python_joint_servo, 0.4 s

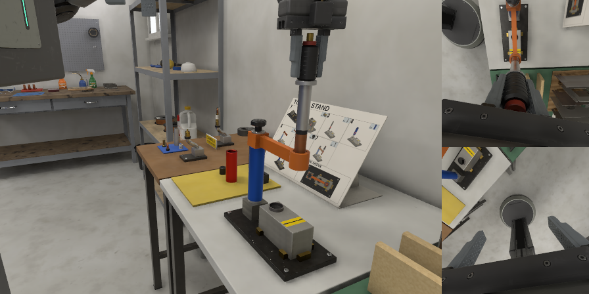R joints 124 10 -85 117 -84 34 -160, 384 -53 497, 0 0 -100, 0 -100 0, 110. L joints 116 -1 -130 58 -70 42 -108, 644 121 400, 0 1 -100, 97 26 0, 34. Torso joints 934. Camera 533 -470 432, -8 95 -30, 100 9 0
right.servo_j([2.158, 0.183, -1.481, 2.041, -1.460, 0.601, -2.793])
right.gripper.move(0.110)
left.servo_j([2.019, -0.016, -2.263, 1.019, -1.222, 0.734, -1.876])
left.gripper.move(0.034)
torso.move(0.934)

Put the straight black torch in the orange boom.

right.servo_j([2.158, 0.183, -1.481, 2.042, -1.459, 0.601, -2.792])
left.servo_j([2.000, -0.005, -2.252, 1.038, -1.208, 0.703, -1.861])
left.gripper.move(0.000)
